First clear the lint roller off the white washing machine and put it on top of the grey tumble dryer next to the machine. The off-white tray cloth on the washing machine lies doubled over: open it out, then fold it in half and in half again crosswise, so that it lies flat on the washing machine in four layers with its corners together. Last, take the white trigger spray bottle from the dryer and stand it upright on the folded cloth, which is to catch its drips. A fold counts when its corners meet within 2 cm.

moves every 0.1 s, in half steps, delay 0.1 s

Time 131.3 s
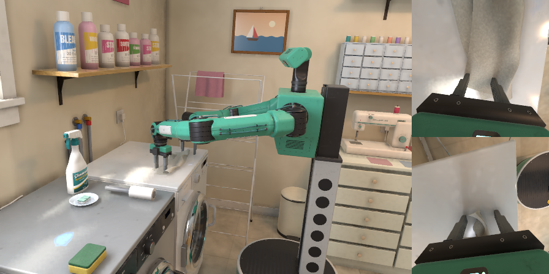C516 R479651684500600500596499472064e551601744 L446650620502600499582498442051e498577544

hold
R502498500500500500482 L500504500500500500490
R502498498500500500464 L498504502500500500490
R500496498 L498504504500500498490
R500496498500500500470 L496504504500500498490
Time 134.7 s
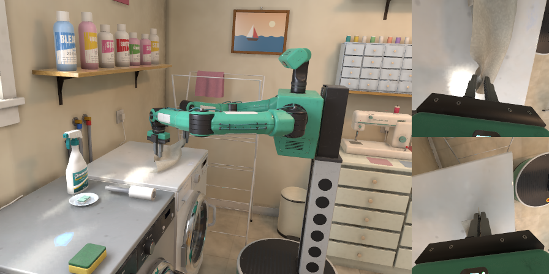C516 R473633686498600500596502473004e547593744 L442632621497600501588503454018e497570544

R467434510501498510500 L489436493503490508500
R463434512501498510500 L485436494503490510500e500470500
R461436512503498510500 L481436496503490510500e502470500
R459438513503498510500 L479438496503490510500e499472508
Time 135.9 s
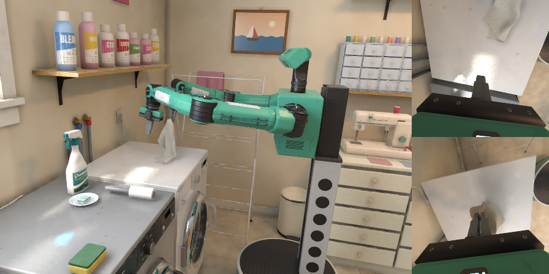C516 R452604692483599504595517475004e539574736 L430604620483598505594518470000e498556544

R477476507500500504500 L484474502502496504500
R443446514503500510500 L458444505503492510500
R443442514503500512500 L456442505503490510500
R461460510 L472460503503492506500
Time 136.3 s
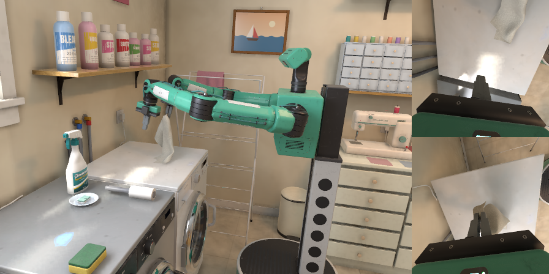C516 R444597694479598505595521476004e537570732 L424596621479598506594522474000e498554547

R481478508500500504500 L488478501
hold
R502496502 L502498500500500502500
R502498500500500502500
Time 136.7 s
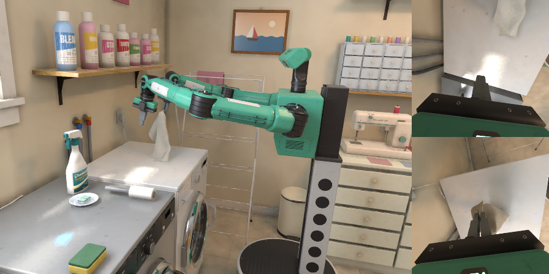C516 R440593695477597506594524476004e535565728 L421592621477597506594524476000e498552550

hold
hold
hold
hold
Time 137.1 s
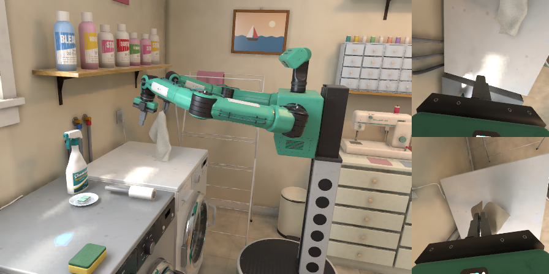C516 R440593695476597506594524476004e535566728 L421592621477597506594524476000e498552549

hold
hold
hold
hold
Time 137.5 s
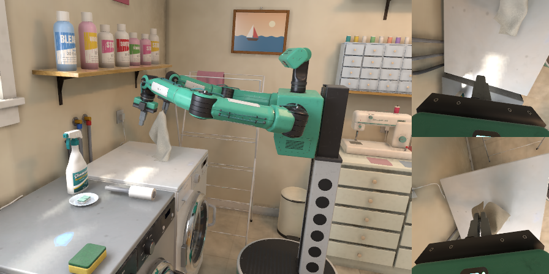C516 R440593695476597506594524476004e535566728 L421592621477597506594524476000e498552549

hold
hold
hold
hold
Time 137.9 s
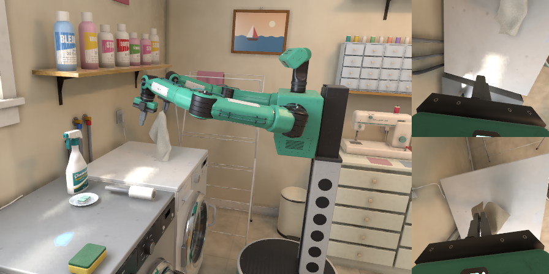C516 R440593695476597506594524476004e535566728 L421592621477597506594524476000e498552549

hold
hold
hold
hold
hold
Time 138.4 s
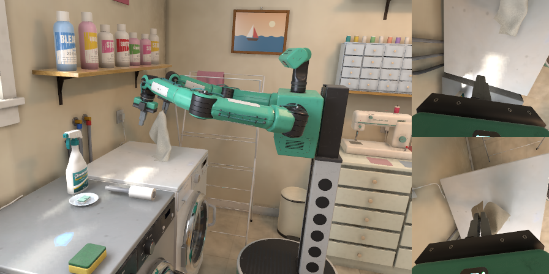C516 R440593695476597506594524476004e535566728 L421592621477597506594524476000e498552549

hold
R511480493504488502500 L512506499508502495510
R516460484508476501500 L520516498517502492513
R520448478510472503500 L524520495521502492500
R521444474510468503500 L524520495521502490506
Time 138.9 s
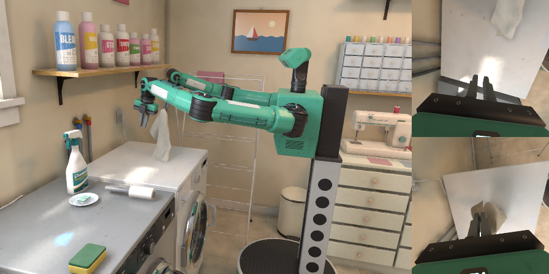C516 R442588693475597507596526488004e536563729 L424595621480597514595522477013e498554546

R523442475510466503500 L524522497521504488500e503526475
R522446478510468503500 L524522497521504490507
R521444476510468503500 L524520497523502489500
R523444475510468503500 L524520497523502489507
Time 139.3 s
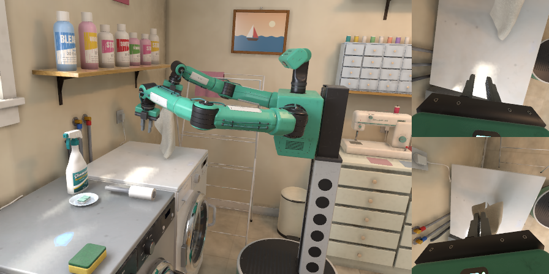C516 R446576687471595508595528514004e536558729 L428600620489595530596518478026e500560538

R524448477510468503500 L524520495521504490500
R524452481510468503500 L524520497521504488507
R521462486512468501500 L524520499521502488500
R515472492512468501500 L524520497521502490507
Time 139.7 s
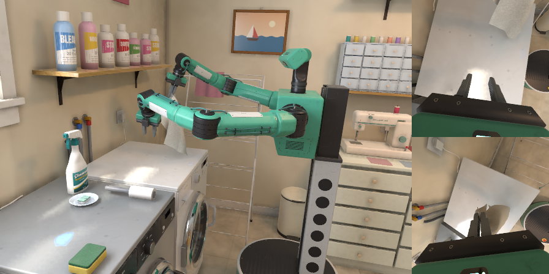C516 R451565682467594508588528540004e537551729 L433605619498589545597513479040e501568531

R513478493512468501500 L524518495523504489500
R515478494514468500500 L524520495523504489506
R515476494514468500500 L524520497521502490500
R517476494514468500500 L524518497521502490507e512532483
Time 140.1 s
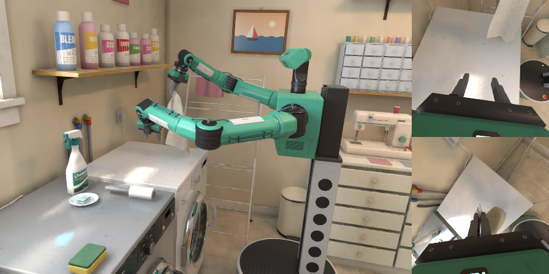C516 R453560680464593510575522563004e538548729 L437610618506580560597508478053e504576524

R517478494514468500500 L524516497521504490500e512530485
R515478494514468500500 L524518495521504490507e511532487
R515478494514468498500 L524520497523504487500
R517478494512468499500 L522516496521502488505
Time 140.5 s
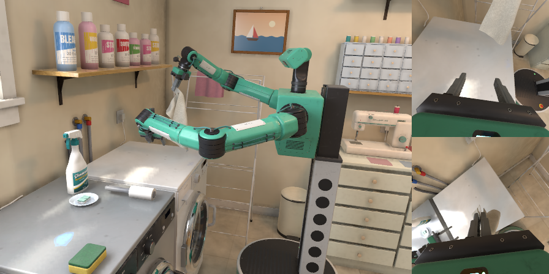C516 R456556679462592511557514581004e540545730 L442614617514569571597504477067e507583519

R517480494512470501500 L520514496517502492500
R516480496512472501500 L518512498515502494500
R510486499508482501500 L512506501510502495500
R504494500502494500500
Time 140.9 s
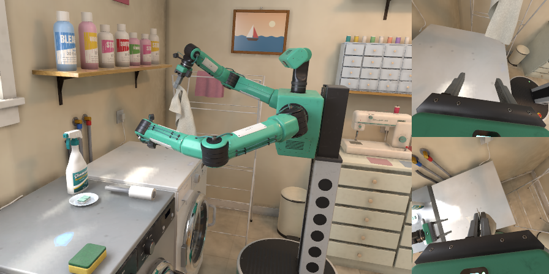C516 R459552677459591510538506592004e541542731 L446618616520558579597500476072e510590516

R502498502
hold
hold
hold
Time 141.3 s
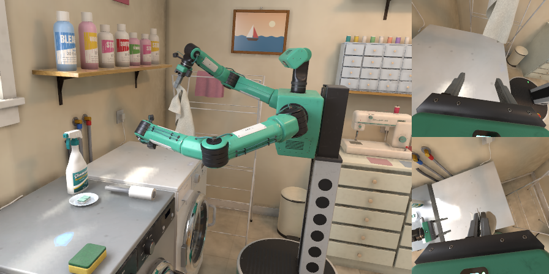C516 R459552677460591510537506593004e541541731 L446618616520557579597500475072e510590516

R506498503
R506498503
hold
hold
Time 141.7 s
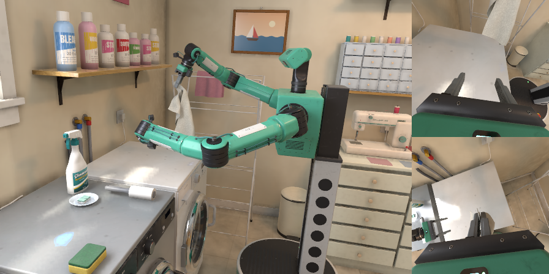C516 R459552677460591510537506593004e541542731 L446618616520557579597500475072e510590516

hold
hold
hold
hold
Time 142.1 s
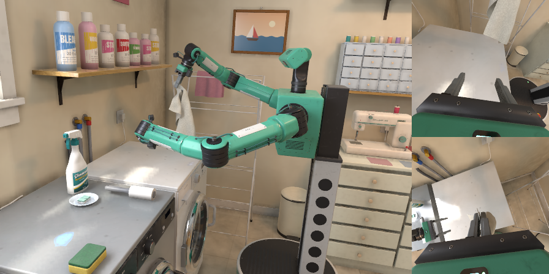C516 R459552677460591510537506593004e541542731 L446618616520557579597500475072e510590516

hold
hold
hold
hold
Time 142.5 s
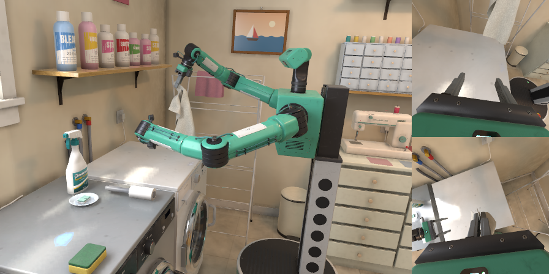C516 R459552677460591510537506593004e541542731 L446618616520557579597500475072e510590516

hold
hold
hold
hold
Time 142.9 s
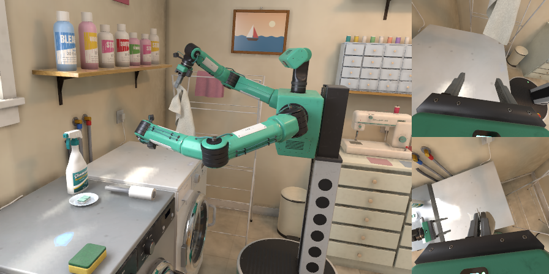C516 R459552677460591510537506593004e541542731 L446618616520557579597500475072e510590516

hold
hold
hold
hold
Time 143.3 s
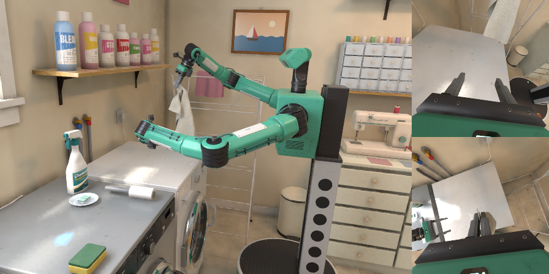C516 R459552677460591510537506593004e541542731 L446618616520557579597500475072e510590516

hold
hold
hold
hold
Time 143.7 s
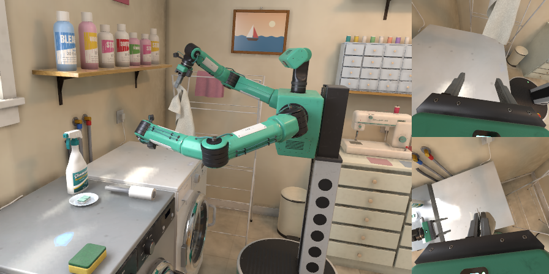C516 R459552677460591510537506593004e541542731 L446618616520557579597500475072e510590516

hold
hold
hold
hold
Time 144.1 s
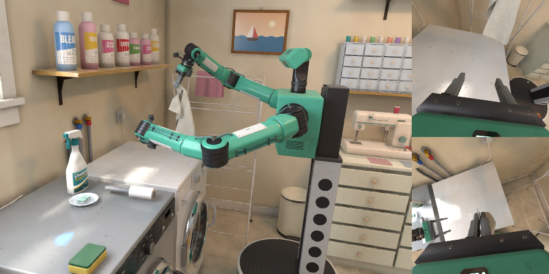C516 R459552677460591510537506593004e541542731 L446618616520557579597500475072e510590516

hold
hold
hold
hold
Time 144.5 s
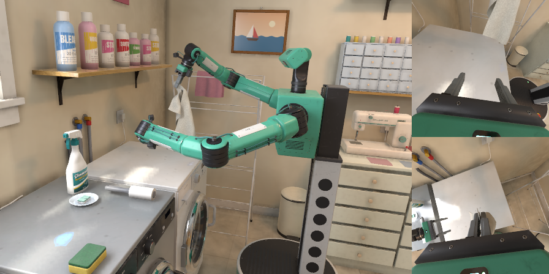C516 R459552677460591510537506593004e541542731 L446618616520557579597500475072e510590516

R502498498502484502500 L505496511500504500500
R497500494506470501500 L504496522500508500500
R498502496508466501500 L505496528500510500500
R497502494508464503500 L505496528500510500500
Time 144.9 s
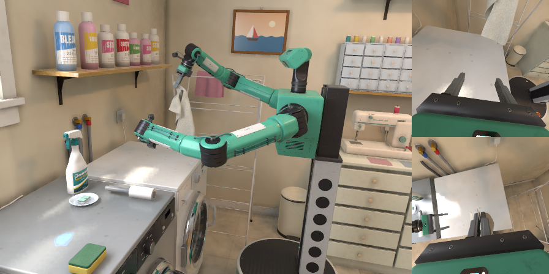C516 R458552676458590507523503597004e541542732 L446618619524557579596500471072e509590519

R499500494506464503500 L505496526500510502500
R499500494506464501500 L505496526500510502500
R497500494508466501500 L503496528500510500500
R497500494508466501500 L505496526500510500500
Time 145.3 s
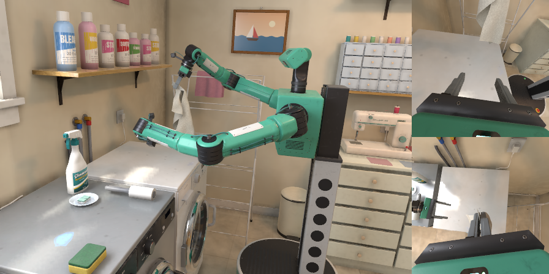C516 R457552674455589500496497600004e542543733 L447617624529557577593500464072e506591525

R499502494506464501500 L505496526500510500500e482492538
R499502494506466501500 L505496526500510500500
R499500494508466503500 L505496528500510500500
R499500494508464503500 L505496526500512500500
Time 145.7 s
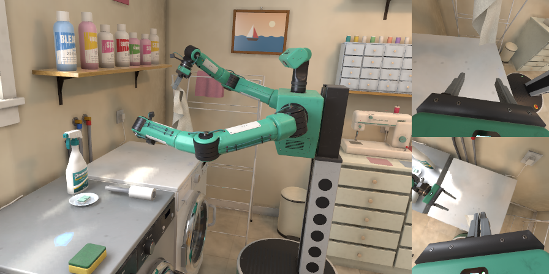C516 R456553673455589494469491595004e542545734 L447617630536557574590500457072e503590532

R499500494506466501500 L503494524500510500500
R499500492506466501500 L505496526500510500500
R499502492508464501500 L505498524500510500500
R499502494506466501500 L504498522500508502500
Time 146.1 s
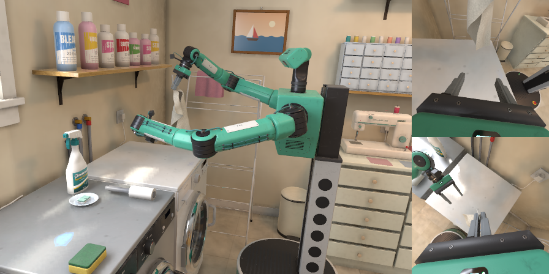C516 R455554671457589487446486583004e541546734 L447617635542557571586500449072e501589539

R502500498504480502500 L504496514498504502500
L504496504498502500500
hold
R502498500
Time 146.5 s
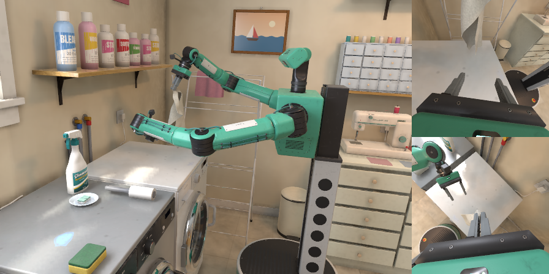C516 R455554671458589484436483575004e541547734 L448616637544557569584500447072e500589543

hold
hold
hold
hold
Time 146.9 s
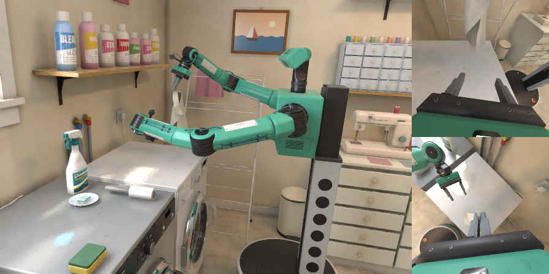C516 R455554671458589484436483575004e541547734 L448616637544557569585500447072e500589544

L502498500
hold
hold
hold
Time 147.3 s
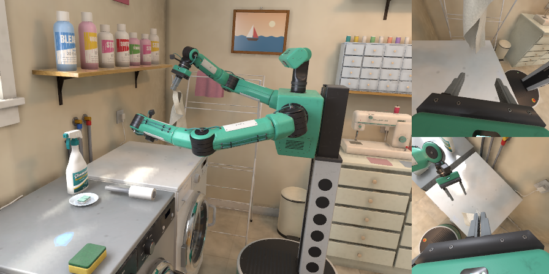C516 R455554670458589484436483575004e541547734 L447616637544557569585500447072e499589544

hold
hold
hold
hold
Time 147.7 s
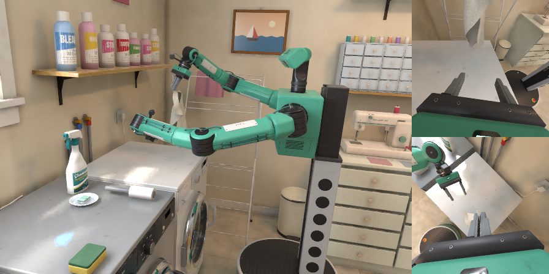C516 R455554670458589484436483575004e541547734 L447616637544557569585500447072e499589544

hold
hold
hold
hold
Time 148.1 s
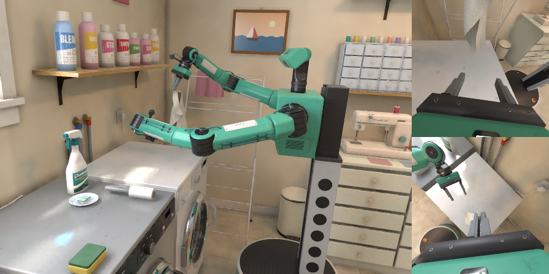C516 R455554670458589484436483575004e541547734 L447616637544557569585500447072e499589544

hold
hold
hold
hold
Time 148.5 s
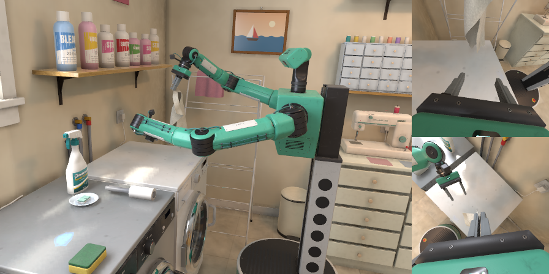C516 R455554670458589484436483575004e541547734 L447616637544557569585500447072e499589544

hold
hold
hold
hold
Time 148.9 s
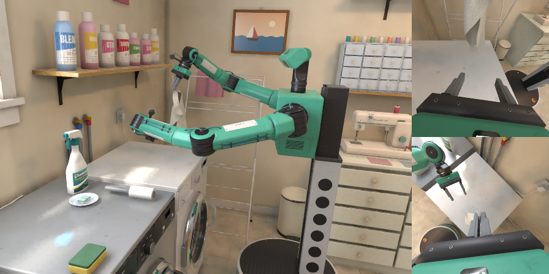C516 R455554670458589484436483575004e541547734 L447616637544557569585500447072e499589544

hold
hold
hold
hold
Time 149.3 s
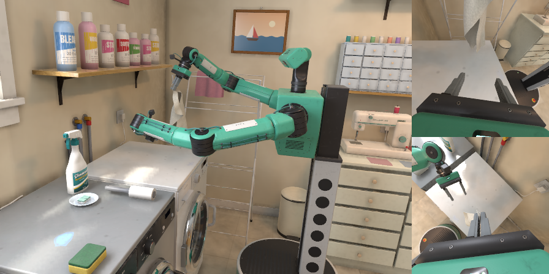C516 R455554670458589484436483575004e541547734 L447616637544557569585500447072e499589544

hold
hold
hold
hold
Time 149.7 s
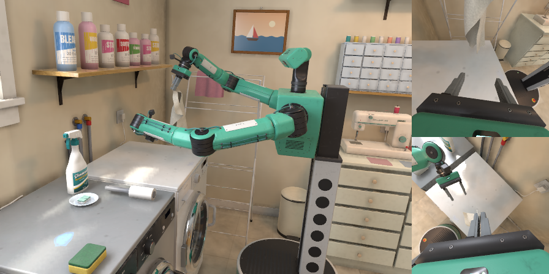C516 R455554670458589484436483575004e541547734 L447616637544557569585500447072e499589544

hold
hold
hold
hold
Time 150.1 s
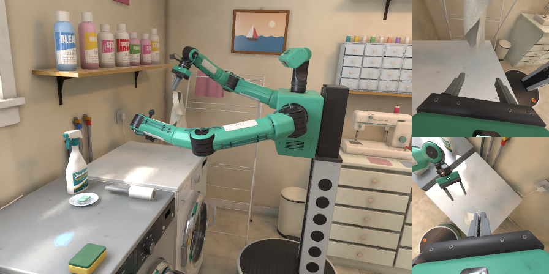C516 R455554670458589484436483575004e541547734 L447616637544557569585500447072e499589544

L508504519504504498494
L515508541508508495488
L518512554509512493500
L518514556509514493494e494508571
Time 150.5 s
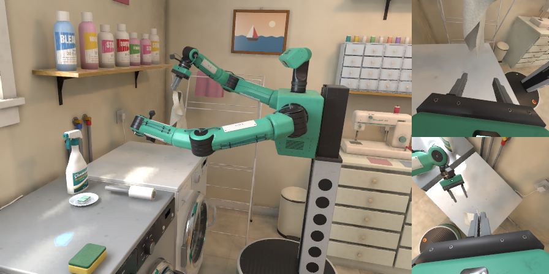C516 R455554670458589484436483575004e541547734 L449618643548554569582500443060e499590548

L518514558509514493500
L520510554510512495496
L524510550508510495500
L525508546506508495500
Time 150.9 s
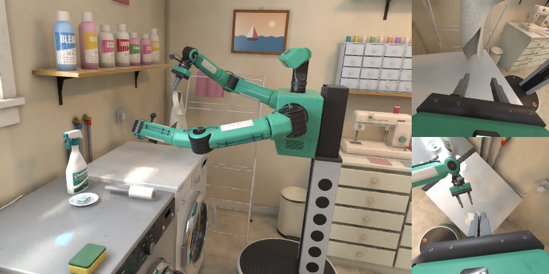C516 R455554671458589484436483575004e541547734 L453621655558546568576500435050e498593562

L526504539
L528504533
L528502531
L527500529e501502510
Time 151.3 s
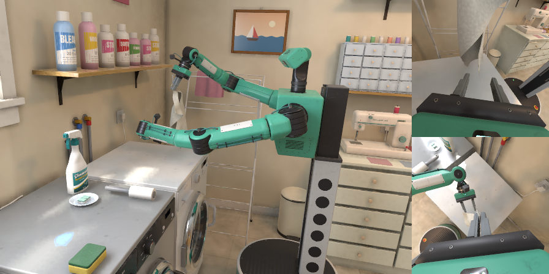C516 R455554671458589484436483575004e541547734 L458623664560544567574500433050e499595568

L529500529
L529500529
L527500527
L523500524
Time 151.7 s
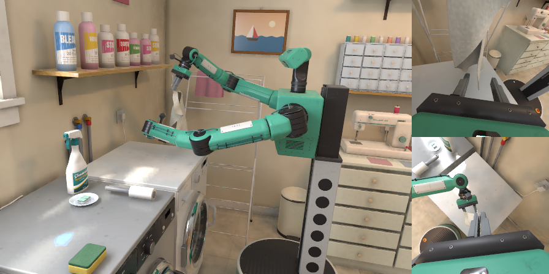C516 R455554671458589484436483575004e541547734 L464623670560544567574500433050e499597568

L515500512
hold
hold
L504498500
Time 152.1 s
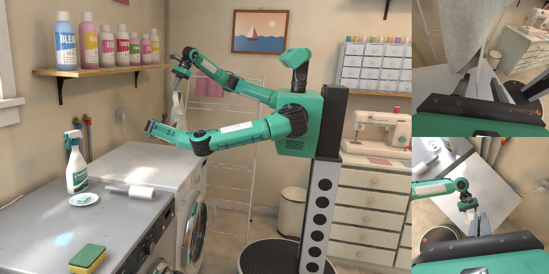C516 R455554671458589484436483575004e541547734 L466623673560544567574500433050e499598569

L504498500500500500478
L504498502
L504500502500500500463
L506500501
L506500501500500500492
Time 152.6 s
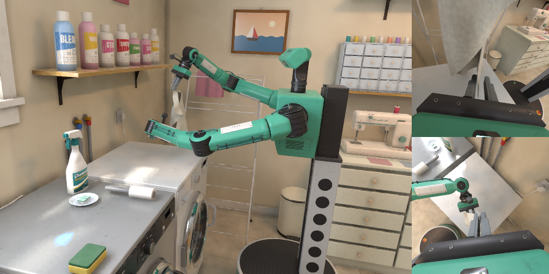C516 R455554671458589484436483575004e541547734 L466624673560544567574500433009e499598569

L504500504
L504500504
L506500501
R502498500500502500500
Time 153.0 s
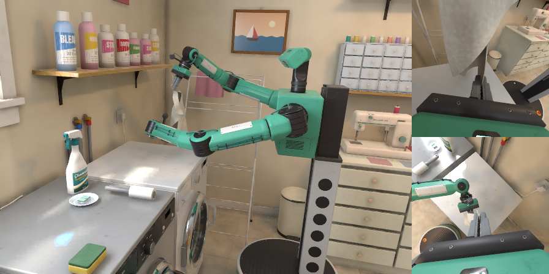C516 R455554671458589484436483575004e541547734 L467624674560544567574500433002e500598570

R501500506496514498500 L499494494498500504500
R500504514492528497500 L494488487495498507500
R498506518490534497500 L489480477493494509500
R498506516490536497500 L487476473491492509500e493472473
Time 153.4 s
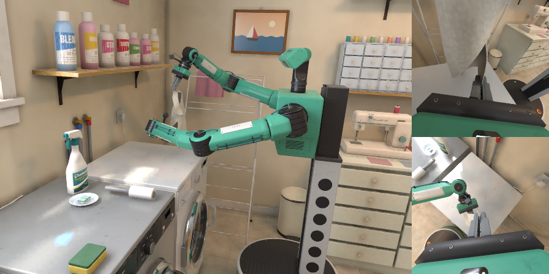C516 R454555672457589486444487582004e541547734 L466623673559546566575500434002e499597568

R498506514490536497500 L484474468489492511500
R498506514490534497500 L484472466487492513500
R498506516490534497500 L482470466487492513500
R498506516490536497500 L480470464487492513500
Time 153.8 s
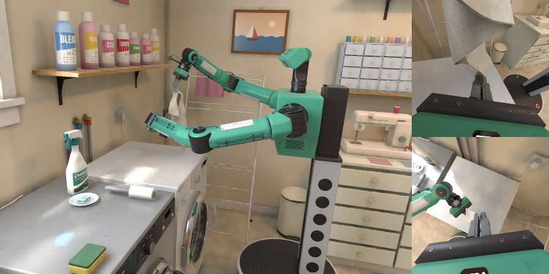C516 R453557676456589490468495595004e542548735 L463618666550556566579502438002e498591560

R498506516490536497500 L482472464487492511500
R498506516490536497495 L482472464487492511500
R498508516490534497500 L482470464487492513500e498464478
R498508514490534497500 L482470466487492513500e498460480
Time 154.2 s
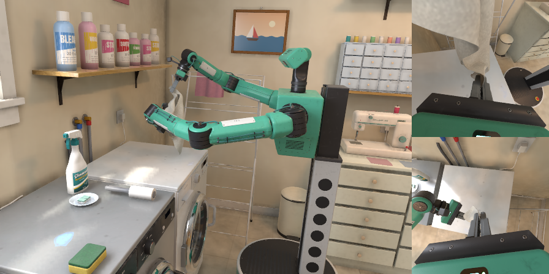C516 R452558680456590495495503600003e542548736 L458612658540567562582504443002e497584553

R500508514490536497500 L480470464487490513500
R499508512490534499500 L482472466487492513500
R497510512490536497500 L480472464487492513500
R499510512490536497500 L480472466487492513500
